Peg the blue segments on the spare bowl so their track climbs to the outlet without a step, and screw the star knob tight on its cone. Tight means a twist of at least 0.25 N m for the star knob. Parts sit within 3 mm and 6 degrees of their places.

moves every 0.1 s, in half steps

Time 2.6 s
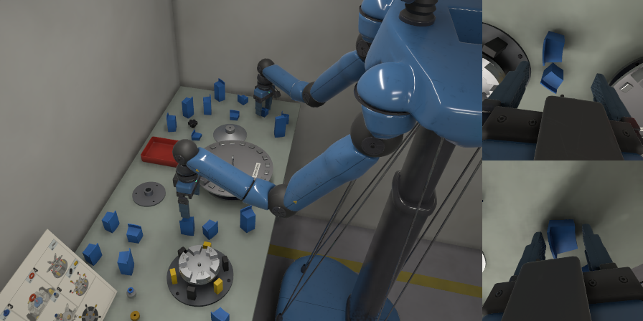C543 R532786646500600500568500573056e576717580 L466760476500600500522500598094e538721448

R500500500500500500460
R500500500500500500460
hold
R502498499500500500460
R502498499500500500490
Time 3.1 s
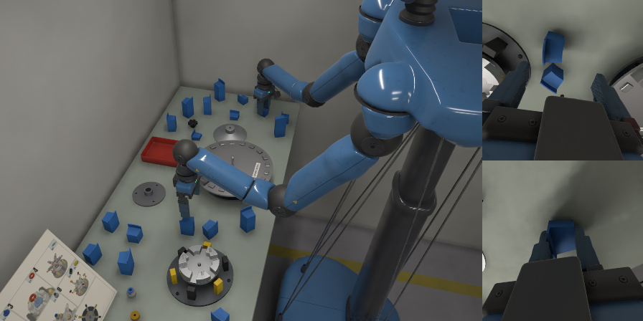C543 R532786646500600500568500573035e576717580 L466760476500600500522500598094e538721448

R500498500500500500490
R500500500500500500490
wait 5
R499476498 L493496498500500500462
R498450492 L484494497500498500500
R494422477 L469490495500496500500
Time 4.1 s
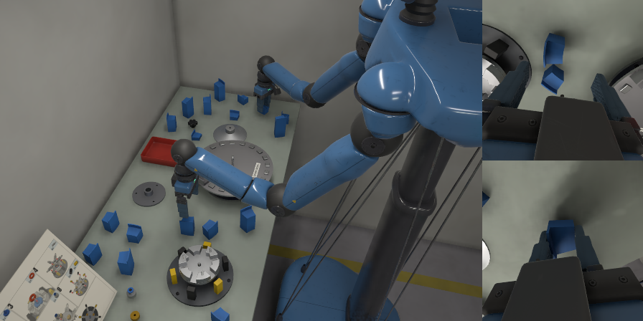C543 R532781645500600500568500573035e576718579 L464759476500600500521500598093e536720448

R492406456501500502500 L456488493500494500500
R484410432503496503500 L455488491500494500500
R479430408506490504500 L461488491501494502500
R476454392509488508500 L473490494
R476472386510486511500 L484494497
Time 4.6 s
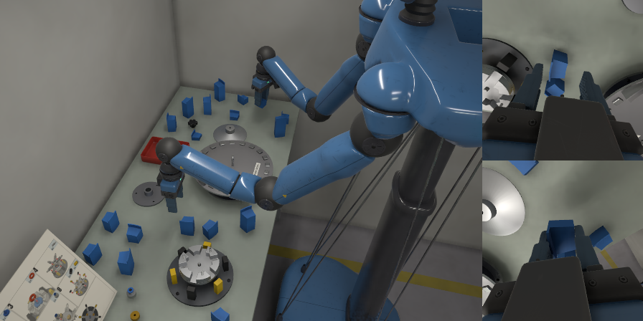C543 R527760625495600506564499577035e580726564 L453756474500600500517500599056e528714449

R474482382508482510500 L496498499500500500500
R471484379505480509500 L500498500
R471486379505480509500
R473488378502478508500
R473486376500476506500
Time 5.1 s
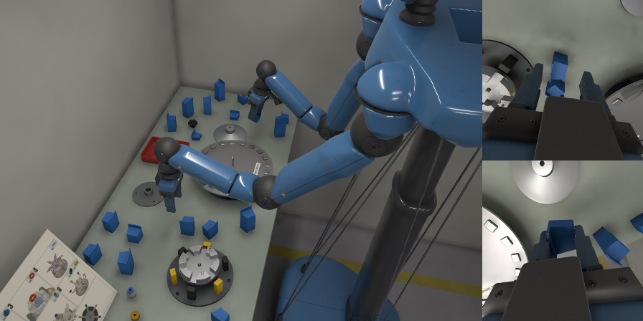C543 R519755592485598511549498587035e589732546 L453756474500600500517500599056e527713449

R472486376500476506500
R472486376498476507500
R472486376498474507500
R472486376497474505500
R472486376496476506500
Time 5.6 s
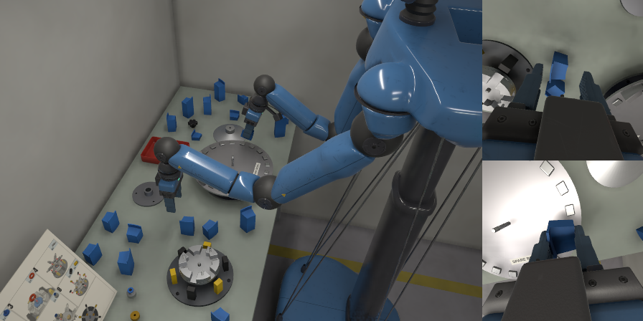C543 R512751558478597506528500596035e593733539 L453756474500600500517500599056e527714449

R472486376495476504500
R474486376495476504500
R474486376494478502500
R474486374494480500500
R474488374494480500500
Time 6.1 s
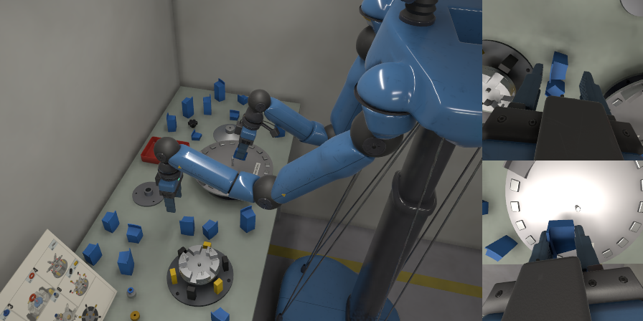C543 R505747524475597498508504600035e587732534 L453756474500600500517500599056e527714449

R474492376495482497500
R476510380497486490500
R481532389501490483500
R489556415506494473500
R495572447509498470500
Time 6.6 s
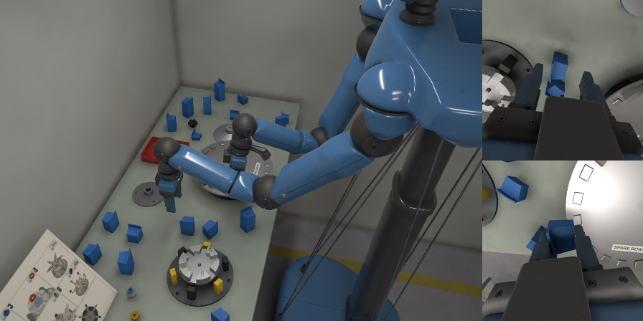C543 R500753495489599496497503600035e574728524 L453756474500600500517500599056e527714449

R500564473507498477500
R501544491503500489500
R502522499501500496500
hold
hold
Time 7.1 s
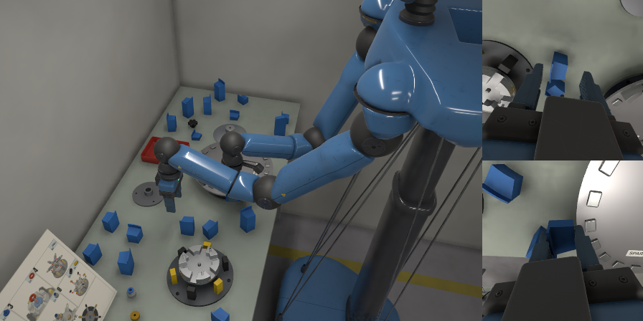C543 R500764491500600500496500600035e571726521 L453756474500600500517500599056e527714449

hold
R503500516
R505500534500498500500
R503502541
R500502540
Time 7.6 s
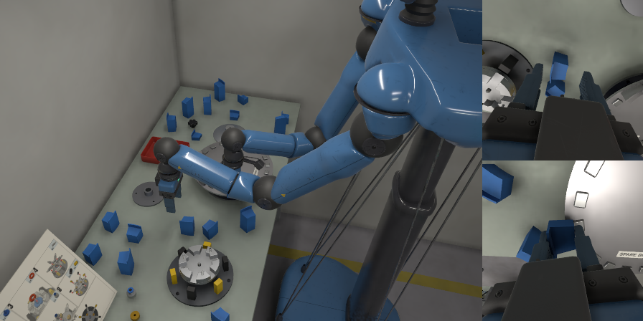C543 R500764497500600500495500600035e572727524 L453756474500600500517500599056e527714449

R500502532
R500502521
R500506513
R500508506
R501512502
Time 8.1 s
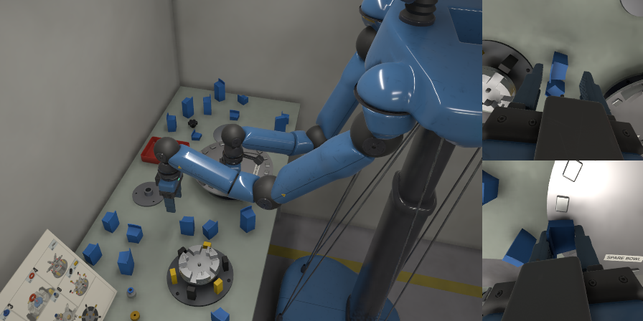C543 R500765503501600500496500600035e573728526 L453756474500600500517500599056e527714449

R500514500
R500512500
R500508500
R500508500
hold
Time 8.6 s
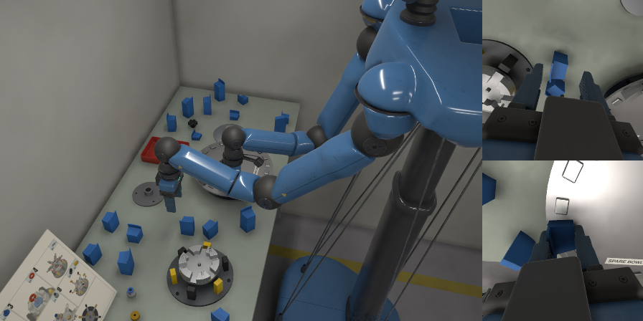C543 R500767503500600500496500600035e574728526 L453756474500600500517500599056e527713449

R500508500500500500500
hold
R500506500500500500521
R500504500
R499500498
hold
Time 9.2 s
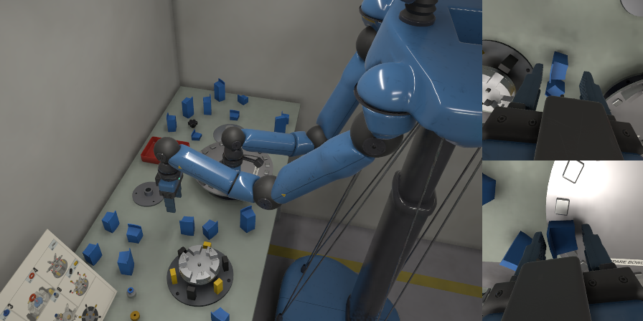C543 R500768503500600500496500600056e574728526 L453756474500600500517500599056e527714449

hold
R502498499
R502494499
R500478500499500503500
R497458503497500505500
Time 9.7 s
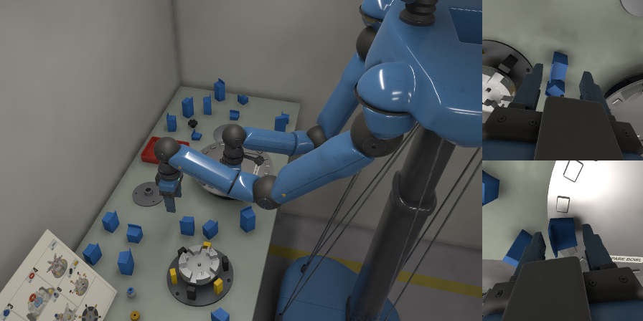C543 R500764503499600500496500600056e574728526 L453756474500600500517500599056e527714449

R489446518498498513500
R477442539497494518500
R465458568501478515500
R456476592505458509500
R454492599509442501500
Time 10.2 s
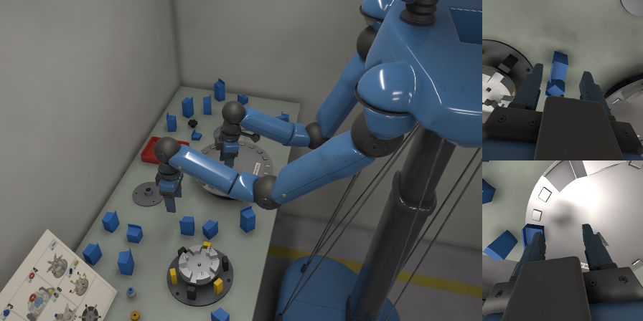C543 R491753519488599498472498596056e572727530 L453756474500600500517500599056e527714449

R457502594510434499500
R459506589511430494500
R463506586510430492500
R465506587507430489500
R464506590505432488500
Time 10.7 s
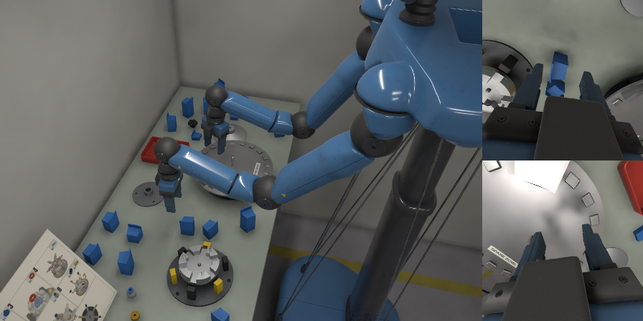C543 R480755544496600499419497558056e560722538 L453756474500600500517500599056e527714449

R461506588503440491500
R464506583503450495500
R472504564501468497500
R483500539500484500500
R491498518
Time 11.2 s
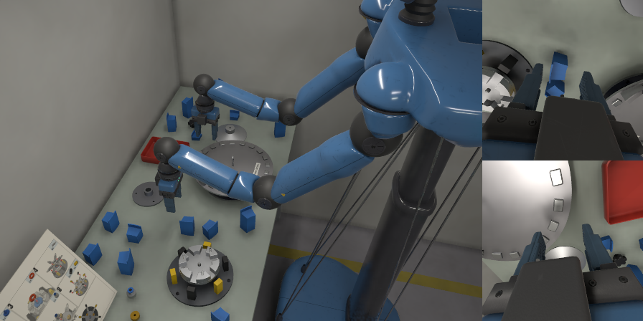C543 R473756562500600499404501529056e550714547 L453756474500600500517500599056e527714449

hold
hold
hold
hold
B502498500
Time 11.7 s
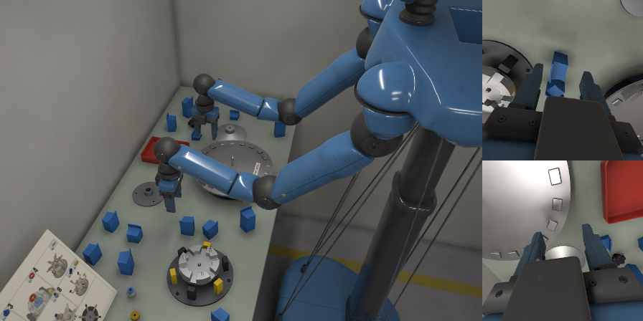C543 R473756562500600500404500529056e549714547 L453756474500600500517500599056e527714449

B506495500
B511492500
B515489500
B519486500
B523484500
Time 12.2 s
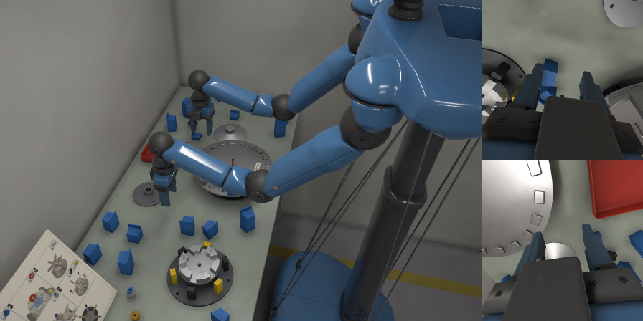C543 R466756569500600500404500529056e544714553 L446756481500600500517500599056e522714455

B526482500
B527480499
B529478499
B530478500
B530478500
